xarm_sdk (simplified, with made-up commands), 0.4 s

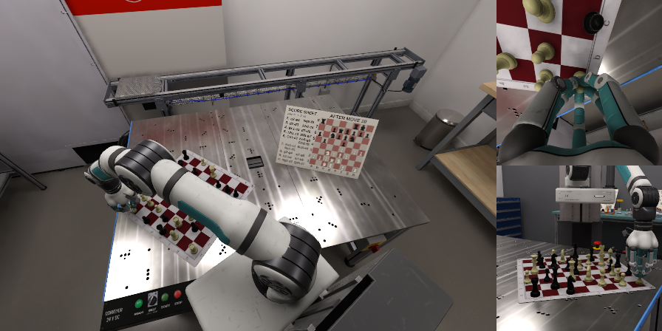R 670 302 44, 0 0 -100, 39 92 0, 11, tips 0 -12 148, 14 -4 147, 9 12 148, -8 11 148, -12 -4 147. Base. Camera 5 145 902, 50 -36 -78, -58 -81 0
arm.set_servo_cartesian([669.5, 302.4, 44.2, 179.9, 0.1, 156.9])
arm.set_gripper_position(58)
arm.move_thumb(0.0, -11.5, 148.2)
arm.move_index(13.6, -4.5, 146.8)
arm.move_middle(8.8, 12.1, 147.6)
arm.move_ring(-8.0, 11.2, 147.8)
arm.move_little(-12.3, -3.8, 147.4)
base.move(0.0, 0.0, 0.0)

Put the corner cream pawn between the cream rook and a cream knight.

arm.set_servo_cartesian([663.4, 292.3, 71.3, 179.9, 0.1, 156.9])
arm.set_gripper_position(0)
arm.move_thumb(0.0, -3.4, 143.3)
arm.move_index(5.0, -1.8, 141.8)
arm.move_middle(2.4, 3.9, 141.7)
arm.move_ring(-1.2, 1.6, 141.6)
arm.move_little(-1.7, -0.5, 141.8)
